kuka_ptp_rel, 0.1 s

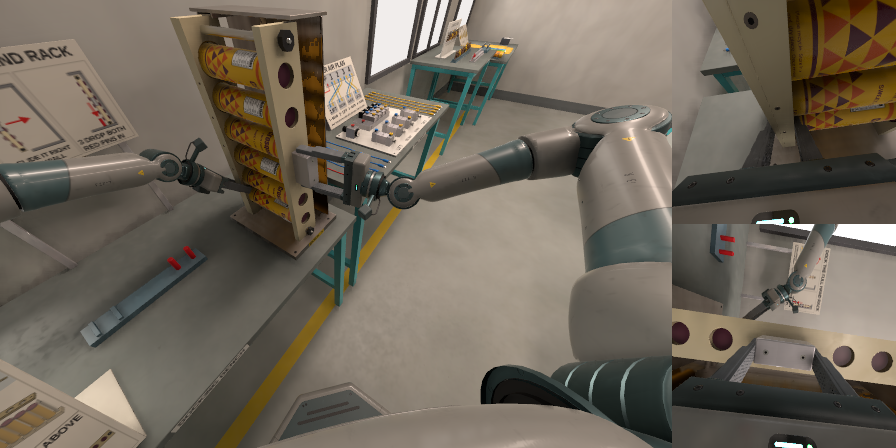R joints 98 48 -121 123 -56 -32 -129, 641 -40 298, 58 81 0, 0 0 100, 90. L joints 95 40 -113 83 -77 26 -9, 810 172 138, 49 -51 -71, -72 -70 0, 34. Torso joints 700. Base. Camera 134 -16 624, 66 -14 -73, -21 -98 0

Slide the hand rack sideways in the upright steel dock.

R: PTP_REL {A1 -0.91, A2 0.89, A3 1.41, A4 -1.57, A5 -2.87, A6 1.97, A7 2.70}
R: GRIP(79.7)
L: PTP_REL {A1 -0.47, A2 -1.46, A3 0.61, A4 -1.84, A5 0.55, A6 0.44, A7 -0.52}
L: GRIP(23.6)
